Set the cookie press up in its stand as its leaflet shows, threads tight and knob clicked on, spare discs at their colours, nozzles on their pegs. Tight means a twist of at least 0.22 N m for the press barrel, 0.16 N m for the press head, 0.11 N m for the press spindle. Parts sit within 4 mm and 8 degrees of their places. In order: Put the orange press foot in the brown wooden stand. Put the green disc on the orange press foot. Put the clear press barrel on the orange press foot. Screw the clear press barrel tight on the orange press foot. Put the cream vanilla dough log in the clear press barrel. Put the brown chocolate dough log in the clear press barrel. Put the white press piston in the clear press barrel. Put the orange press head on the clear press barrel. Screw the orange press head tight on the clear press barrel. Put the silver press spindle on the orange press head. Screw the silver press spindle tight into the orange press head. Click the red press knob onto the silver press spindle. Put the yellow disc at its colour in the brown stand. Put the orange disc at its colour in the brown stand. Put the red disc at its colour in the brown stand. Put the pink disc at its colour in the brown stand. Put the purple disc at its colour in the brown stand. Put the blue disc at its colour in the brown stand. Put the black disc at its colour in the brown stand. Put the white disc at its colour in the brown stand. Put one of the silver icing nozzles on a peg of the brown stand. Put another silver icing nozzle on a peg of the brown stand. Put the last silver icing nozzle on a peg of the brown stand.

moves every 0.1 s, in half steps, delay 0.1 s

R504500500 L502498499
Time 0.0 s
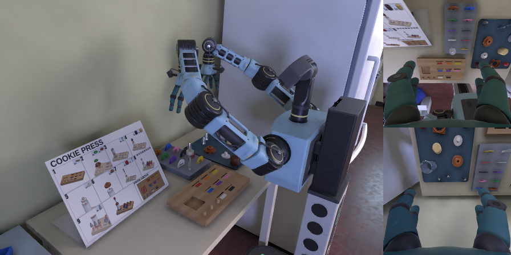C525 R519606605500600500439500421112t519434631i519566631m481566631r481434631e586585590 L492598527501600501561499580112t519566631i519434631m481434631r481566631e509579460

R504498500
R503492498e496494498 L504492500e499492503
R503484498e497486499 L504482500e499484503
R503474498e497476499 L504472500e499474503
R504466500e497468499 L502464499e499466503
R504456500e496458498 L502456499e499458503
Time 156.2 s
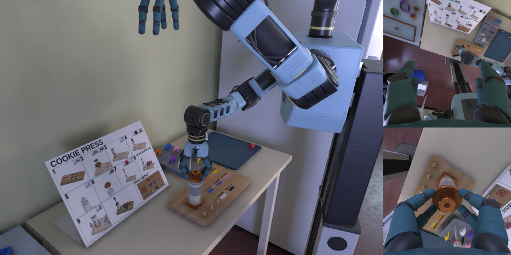C525 R503644469501600500402501520041t519471631i519529631m481529631r481471631e555589527 L476516445501600501533499594112t519566631i519434631m481434631r481566631e513497387

R504500502500636500500
R504500502501638502500
R504502502501628502500t500507499i500491498m500488497r500510498
R503508501501608502500t500504500i500494499m500493499r500506499e521518473
R503508501500576500500i500493499m500493499r500508499
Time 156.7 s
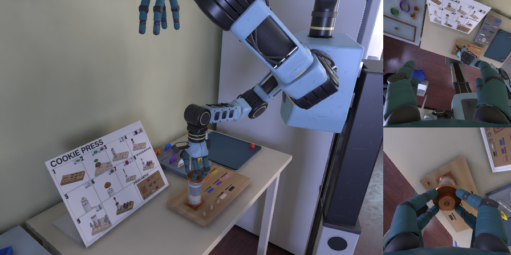C525 R503643470500600499466501594032t519475630i519524630m481523630r481476630e560595521 L476516445501600501533499594112t519566631i519434631m481434631r481566631e513497387

R501508502500542500500t500506499i500490498m500491498r500510498
R503508501t500507499i500490498m500489498r500511498
hold
hold
Rt500506499m500490498r500510498
Rt500500499i500496499m500496499r500504499
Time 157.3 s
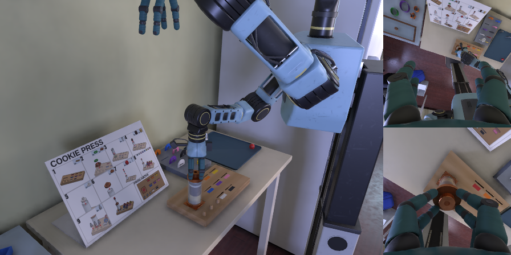C525 R503643470500600499498501600032t519476630i519524630m481524630r481476630e562596519 L476516445501600501533499594112t519566631i519434631m481434631r481566631e512497387

Rt500491501i500508501m500508501r500492501
Rt500484501i500516501m500517501r500484501
Rt500483501i500519501m500519501r500481501
Rt500488500i500519501m500516500r500479501
Rt500496499i500508500m500507499r500477501
Rt500499500i500502500m500502500r500478501
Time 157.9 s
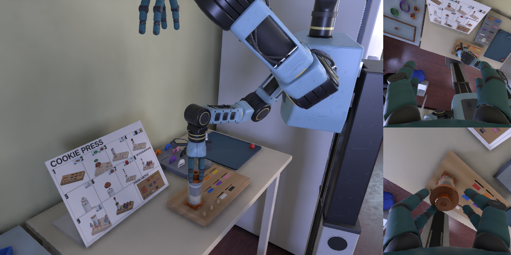C525 R503643470500600499499501600067t519458631i519542631m481541631r481469629e562596519 L476516445501600501533499594112t519566631i519434631m481434631r481566631e512497387

R501504497t500501500i500498500m500499500r500479501
R500484500r500482500
R500460507t500503500r500484500
R499436529i500496500m500496500r500508501
R499430555t500505500i500491500m500491500r500520501
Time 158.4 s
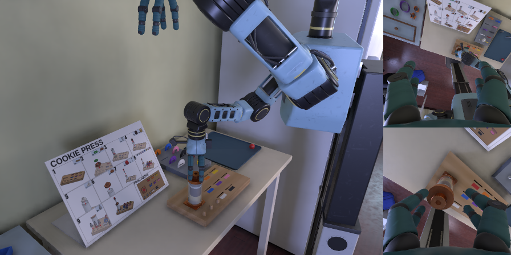C525 R503639471500600499499501600066t519459631i519541631m481541631r481447630e562596519 L476516445501600501533499594112t519566631i519434631m481434631r481566631e513497387

R498440586500496500500t500500501i500501500m500501500r500506501
R492452611502490499500t500499500i500502500m500503500r500504500
R490468624502472499500e504482585
R488480628502450499500
R490494631502430499500m500501500
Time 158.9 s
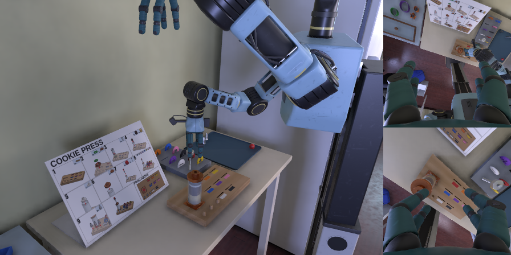C525 R501628491500600499489501599065t519459631i519540631m481541631r481458632e562595531 L476516445501600501533499594112t519566631i519434631m481434631r481566631e513497387

R491504633500420500500i500501500
R492516630500416500500
R493528625500420500500
R495538609500432500500
R496546592500446500500
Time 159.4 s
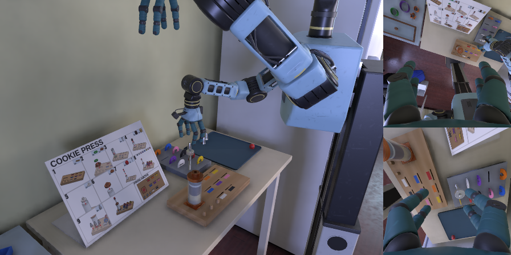C525 R498631519500600499435501576066t519459631i519541631m481541631r481458631e567588551 L476516445501600501533499594112t519566631i519434631m481434631r481566631e513497387

R499546562501464502500
R501542539501480502500
R503528517
R506516506
hold
